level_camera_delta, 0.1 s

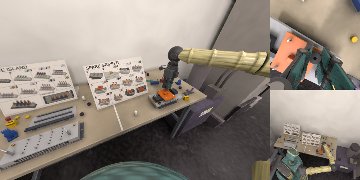R 237 398 541, 0 100 0, 78 0 62, 21. Base. Camera 503, 0 63 78, 100 0 0

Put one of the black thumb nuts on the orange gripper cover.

R500506499500500500479 B500500500
